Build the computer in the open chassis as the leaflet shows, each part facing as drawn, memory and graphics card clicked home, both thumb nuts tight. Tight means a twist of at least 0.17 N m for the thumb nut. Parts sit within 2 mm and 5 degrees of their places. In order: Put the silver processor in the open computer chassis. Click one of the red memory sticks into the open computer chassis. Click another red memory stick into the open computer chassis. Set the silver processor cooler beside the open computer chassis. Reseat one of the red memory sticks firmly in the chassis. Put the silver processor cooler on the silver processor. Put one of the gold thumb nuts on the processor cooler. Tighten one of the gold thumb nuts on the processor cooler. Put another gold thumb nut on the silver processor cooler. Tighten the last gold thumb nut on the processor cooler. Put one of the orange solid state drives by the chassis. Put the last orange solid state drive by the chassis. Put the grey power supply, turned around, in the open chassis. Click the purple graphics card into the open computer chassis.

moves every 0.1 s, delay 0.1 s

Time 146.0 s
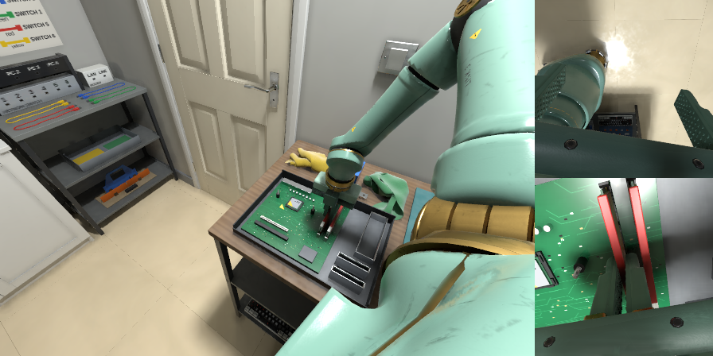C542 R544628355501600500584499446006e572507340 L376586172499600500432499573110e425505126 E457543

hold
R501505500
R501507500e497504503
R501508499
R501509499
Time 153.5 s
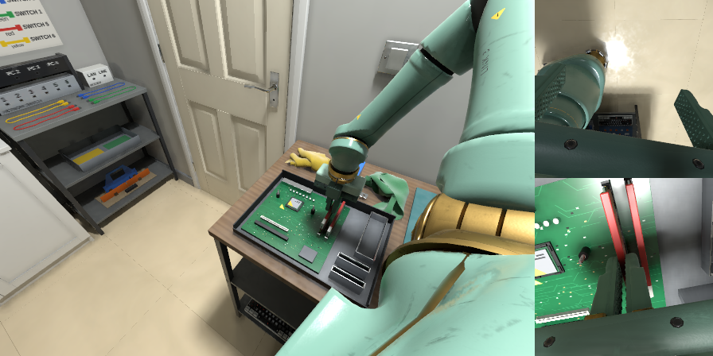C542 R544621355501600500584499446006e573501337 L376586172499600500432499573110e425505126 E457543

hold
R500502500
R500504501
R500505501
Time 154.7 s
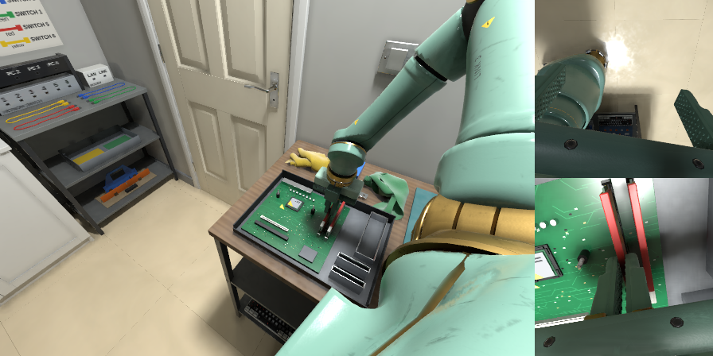C542 R544623355501600500584499446006e573503339 L376586172499600500432499573110e425505126 E457543

R501506501
hold
R502504501
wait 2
R501506501
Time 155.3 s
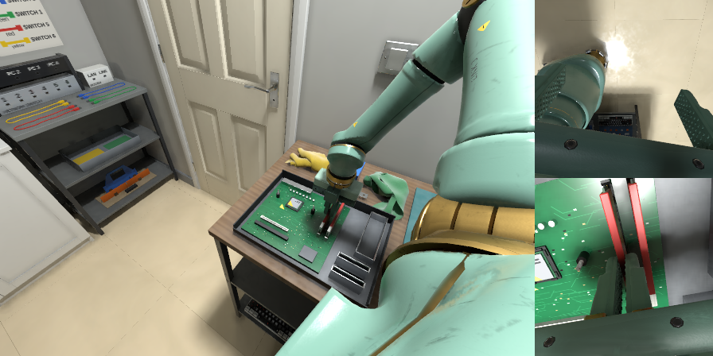C542 R544624355501600500584499446006e572504339 L376586172499600500432499573110e425505126 E457543

R501507501
hold
hold
R502508501
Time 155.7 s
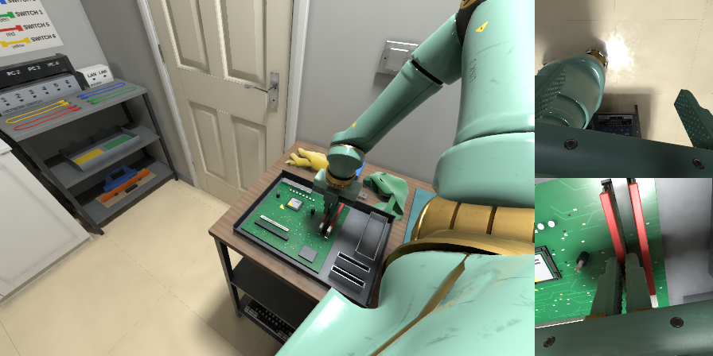C542 R544625356501600500584499446006e572505340 L376586172499600500432499573110e425505126 E457543

R502509501
hold
hold
R501505500
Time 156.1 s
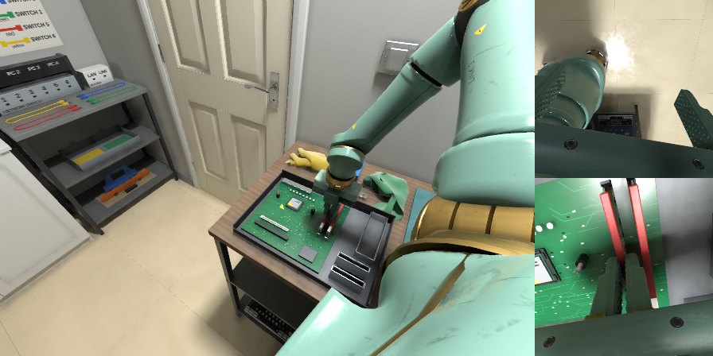C542 R544626356501600500584499446006e572506340 L376586172499600500432499573110e425505126 E457543

hold
R501505500500500500508
R501503500
R500499500
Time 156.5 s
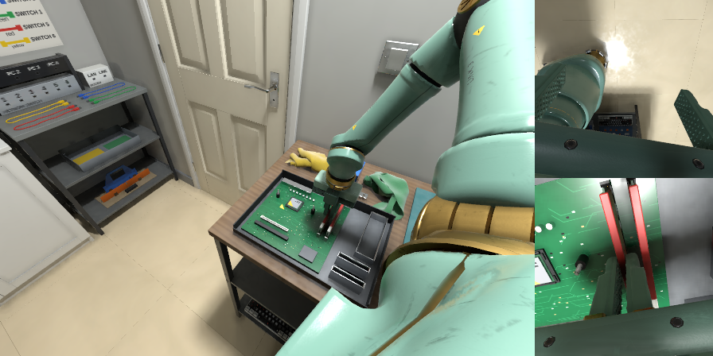C542 R544626355501600500584499446007e572506340 L376586172499600500432499573110e425505126 E457543

R500497500
hold
hold
hold
R500497500
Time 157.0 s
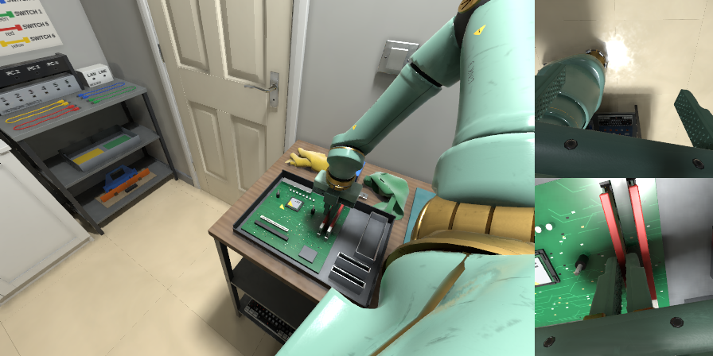C542 R544626355501600500584499446007e572506340 L376586172499600500432499573110e425505125 E457543

R500496500
R500495501
R499495501
hold
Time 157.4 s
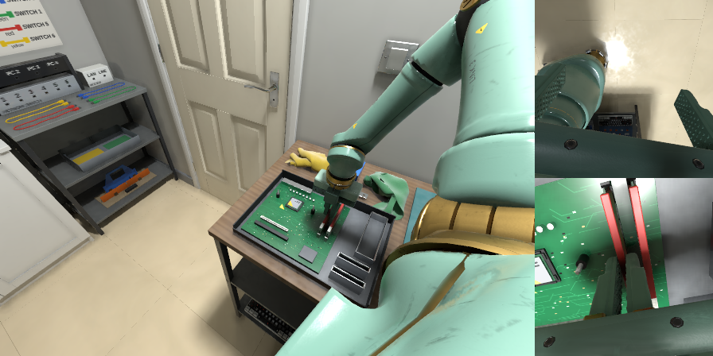C542 R544625355501600500584499446007e572505339 L376586172499600500432499573110e425505125 E457543

R499497500501500500508
hold
hold
hold
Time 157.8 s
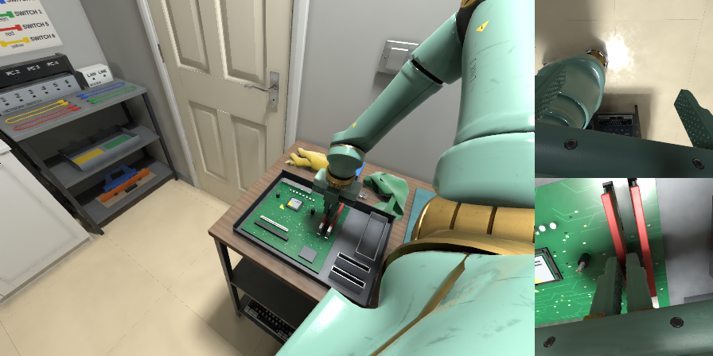C542 R544625356501600501584499446007e572505339 L376586172499600500432499573110e425505126 E457543

hold
R500498499500500500514
R501497499500500500506
R501497499
R501496499
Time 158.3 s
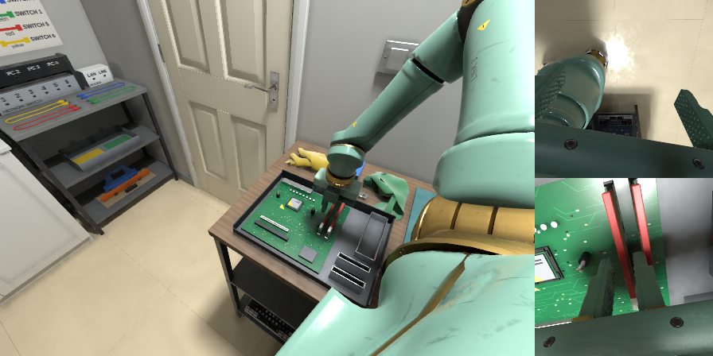C542 R544624355501600501584499446012e572504339 L376586172499600500432499573110e425505126 E457543

R501495499
R502495499
R504497497
R506499496
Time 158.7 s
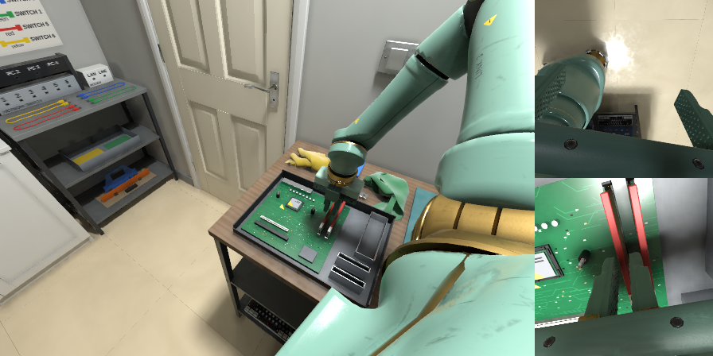C542 R544622355501600501584499446013e573502338 L376586172499600500432499573110e425505126 E457543

R506502497
R505503498e499500500
Re498500501
hold
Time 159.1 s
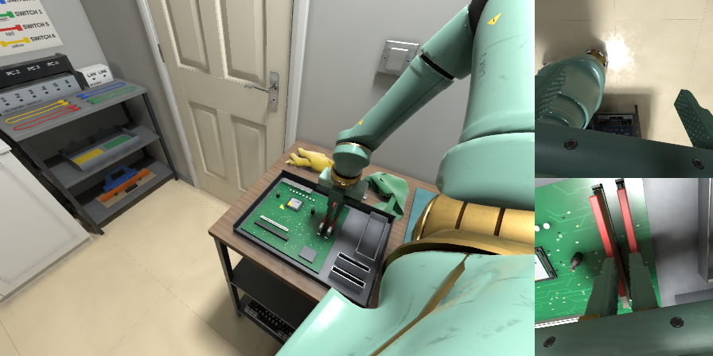C542 R547623354501600501584499446013e573502337 L376586172499600500432499573110e425505126 E457543

hold
hold
R500502500
R500505500
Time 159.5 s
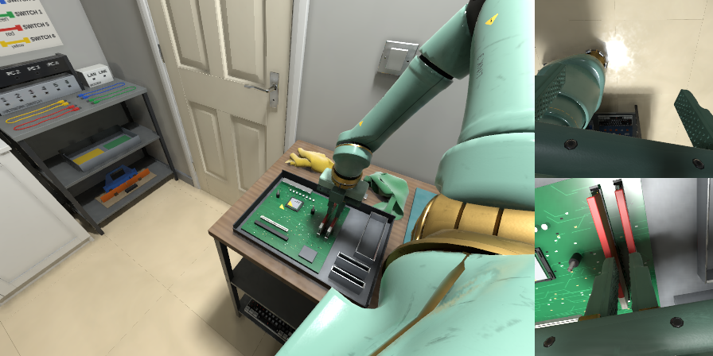C542 R547623354501600500584499446013e573502338 L376586172499600500432499573110e425505126 E457543

R500505500
R500505500
hold
hold
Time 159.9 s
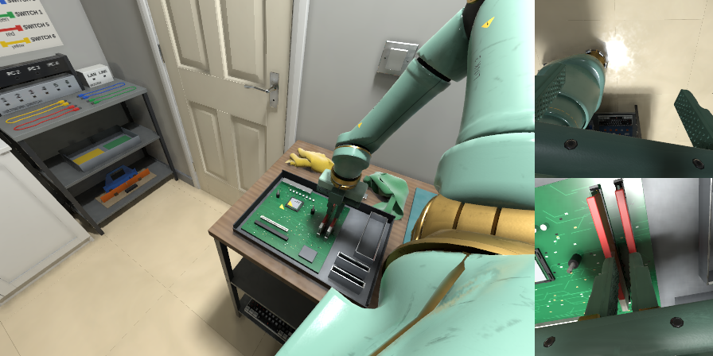C542 R546624354501600501584499446013e573503339 L376586172499600500432499573110e425505126 E457543

R501507500
R502509499
R502511499
R502513499
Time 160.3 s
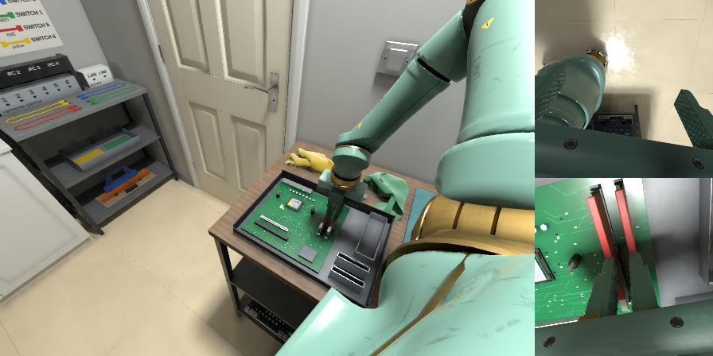C542 R547624355501600501584500446013e573503339 L376587172499600500432499573110e425505126 E457543

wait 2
R502511499
R502509498
R502506498
R502504499
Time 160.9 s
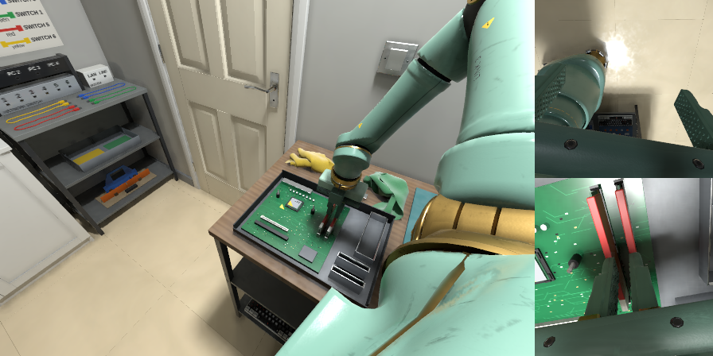C542 R547624354501600501584500446013e573503339 L376586172499600500432499573110e425505126 E457543

hold
hold
R501496500
R502488501499500500514
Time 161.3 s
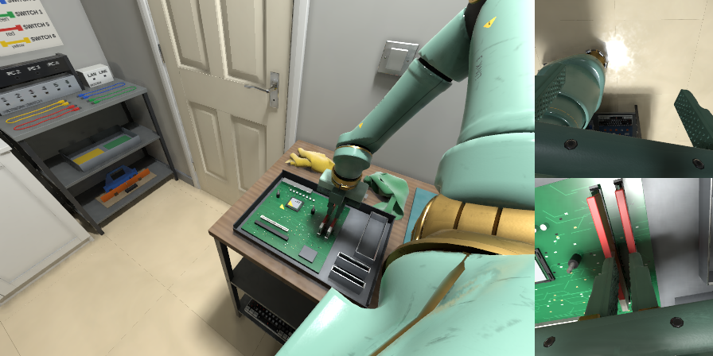C542 R547624354501600501584500446013e573503338 L376586172499600500432499573110e425505126 E457543

R503477507
R506470512500500500525
R508469516
R510472520500500500517
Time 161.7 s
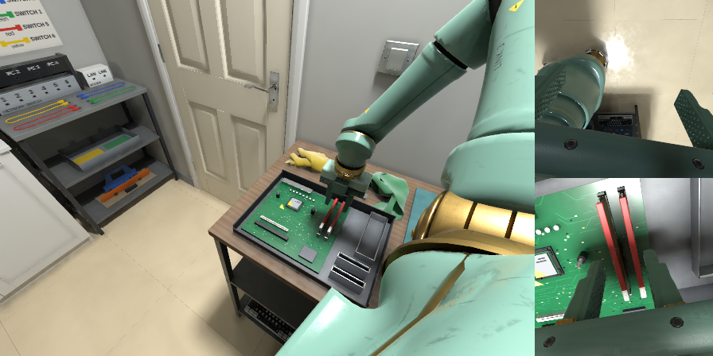C542 R548616356501600500584499446041e576497333 L376586172499600500432499573110e425505126 E457543

R513477524
R516482528500500500516
R518487530
R519491530500500500509
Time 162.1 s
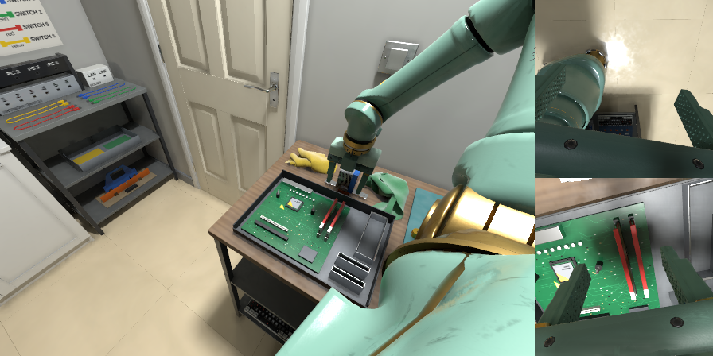C542 R553606366500600500584500446075e581495328 L376586172499600500432499573110e425505126 E457543

R519494531
R518498531
R518502531
R518505529
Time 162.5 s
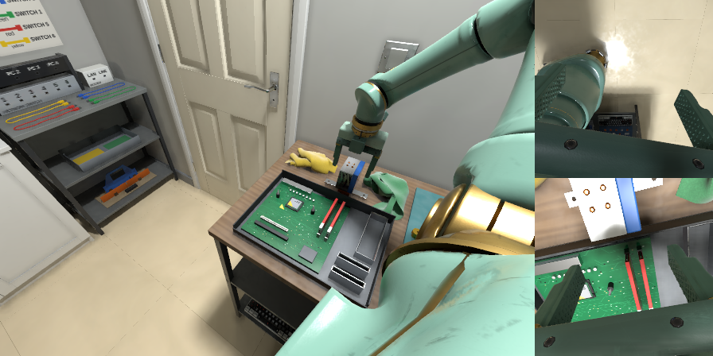C542 R561603379500600500584500446084e585500329 L376586172499600500432499573110e425505126 E457543

R515505524
R511503517
R506501510
hold
